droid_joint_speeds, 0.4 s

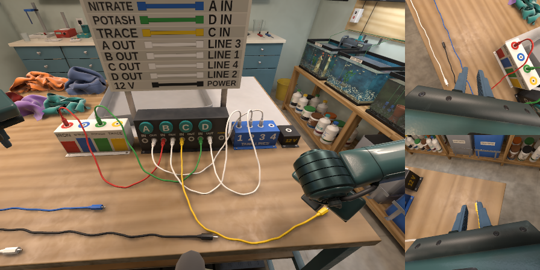R joints 109 54 -123 143 -116 105 -29, 334 -309 927, 28 -57 -77, -89 -45 0, 22. L joints 137 72 -120 127 -102 103 -80, 397 390 1065, 31 45 -84, 81 -59 -2, 22. Torso joints 360. Base. Camera 115 -5 1299, 78 -4 -62, -6 -100 0

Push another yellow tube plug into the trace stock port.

[-0.05, 0.05, -0.07, 0.01, -0.11, 0.00, 0.04, 0.80, 0.00, 0.00, 0.00, 0.00, 0.00, 0.00, 0.00, 0.80, 0.000, 0.000, 0.000, 0.000]
